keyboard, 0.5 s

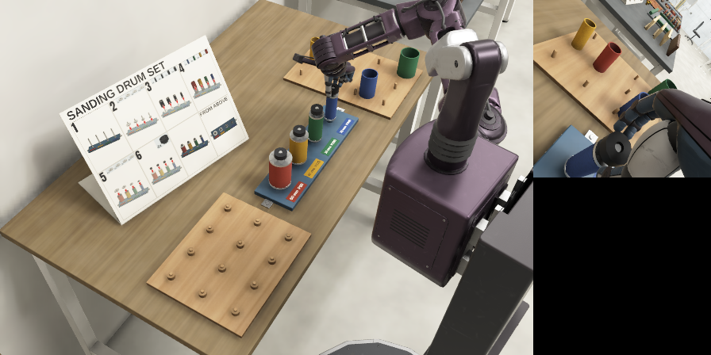R 172 987 1201, 0 100 -1, 49 1 87, 39, tips 13 14 104, 20 65 105, 5 65 105, -9 35 49, -19 34 45. Base. Camera 1107, 0 74 67, 100 0 0

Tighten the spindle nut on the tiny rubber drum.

> q31 j1 x1 thumb 0 1 0 index 0 -2 0 middle 0 -1 1 ring 0 -1 3 little 0 0 1
